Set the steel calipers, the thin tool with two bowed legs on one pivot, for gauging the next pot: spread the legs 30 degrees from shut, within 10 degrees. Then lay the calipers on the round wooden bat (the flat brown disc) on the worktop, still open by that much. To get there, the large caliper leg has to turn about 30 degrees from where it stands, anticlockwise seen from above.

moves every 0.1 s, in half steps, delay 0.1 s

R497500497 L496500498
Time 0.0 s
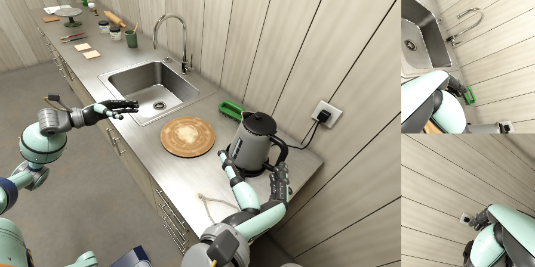C547 R527572304500501600596529500096t515488623i521606624m504606625r487607622e533610197 L445610380599495490489469406096t515512623i521394624m504394625r487393622e348673351

Rt507504501i500503499m500501500 L496498498
Rt537527501i501509496m500509499r500504499
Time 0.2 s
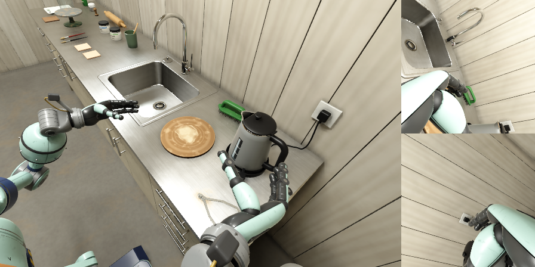C547 R527572304500501600596529500096t515488623i521606624m504606625r487607622e533610197 L445610380599495490489469406096t515512623i521394624m504394625r487393622e348673350

Rt558557487i503525486m500522495r499513495
Rt551582467i505531479m500539482r496528485
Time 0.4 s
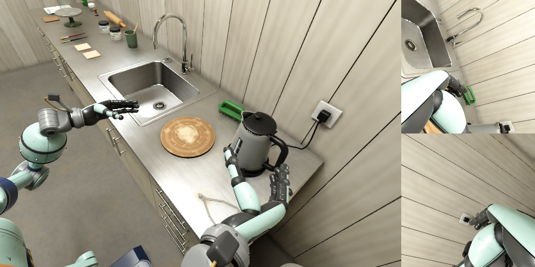C547 R527572304500501600596529500095t537501625i522610622m504612625r487609621e533610197 L445610380599495490489469406096t515512623i521394624m504394625r487393622e348673351

Rt512589453i505530475m500536479r495531480
Rt487563462
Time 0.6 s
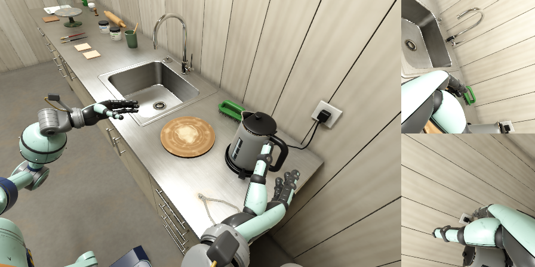C547 R527572304500501600596529500067t578553605i525633609m504637615r485627613e533610197 L445610380599495490489469406096t515512623i521394624m504394625r487393622e348673351

Rt479533481i501504496m501508493r499509492
Rt489509496i499498502m501499501
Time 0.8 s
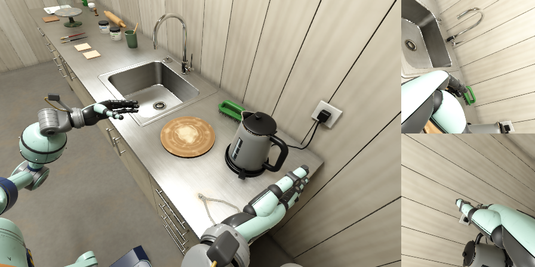C547 R527572304500501600596529500039t571591581i526641601m504650605r483640603e533610197 L445610380599495490489469406096t515512623i521394624m504394625r487393622e348673351

Rt495494506i493475519m500472518r501488509
Rt492479511i490441528m499426517r502449520
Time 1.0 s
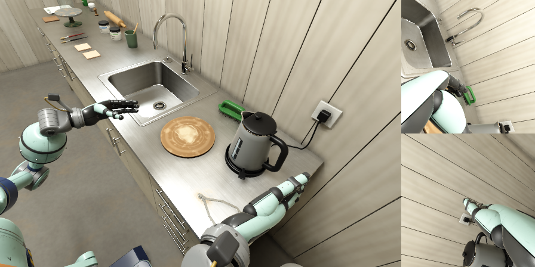C547 R527572304500501600596529500029t560600577i526639602m505650605r483641601e533610197 L445610380599495490489469406096t515512623i521394624m504394625r487393622e348673351

Rt482465511i492420521m501401481r505409497
Rt470456500i497434507m502423454r506414459
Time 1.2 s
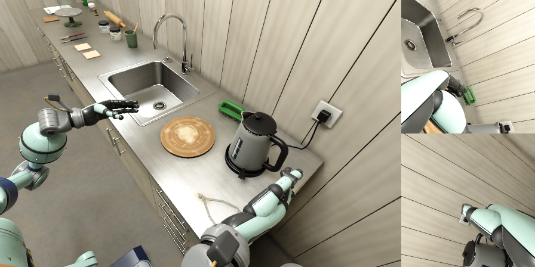C547 R527572304500501600596529500000t554588586i518604625m503600625r484610618e533610197 L445610380599495490489469406096t515512623i521394624m504394625r487393622e348673351

Rt471462494i500464498m503465454r506450450
Rt481478494m501493478
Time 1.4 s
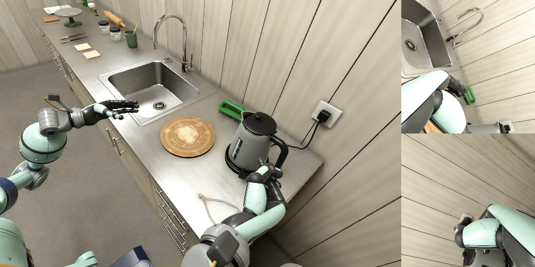C547 R527572304500501600596529500000t537562587i516558627m506546587r489544588e533610197 L445610380599495490489469406096t515512623i521394624m504394625r487393622e348673351

Rt491490497i500497499
Rt496498497i501497499r500500494
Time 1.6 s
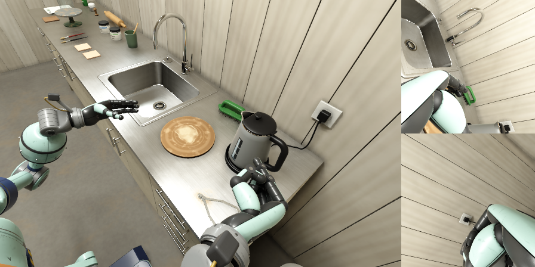C547 R527572304500501600596529500000t524547583i516554626m506544575r490540571e533610197 L445610380599495490489469406096t515512623i521394624m504394625r487393622e348673351

Rt498498498m500500499r500500496 Lm500502500
Ri501497499 Li498500500m500519499r500511501
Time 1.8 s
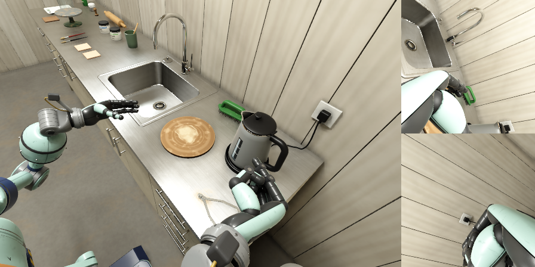C547 R527572304500501600596529500000t522546581i517551625m506544575r490540568e533610197 L445610380599495490489469406096t515512623i521394624m504394625r487393622e348673351

Ri500496499 Li496500500m500544485r500542494
Rt499499500i500497499 Li495500500m502556462r502564467
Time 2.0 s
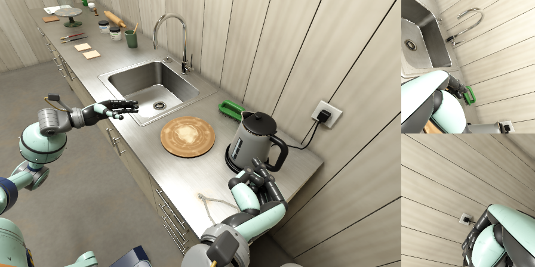C547 R527572304500501600596529500000t522545581i517550625m506544574r490540566e533610197 L445610380599495490489469406096t515512623i521394624m504399625r487395622e348673351

Lm502542456r503552448
Li498500500m502519468r503525455
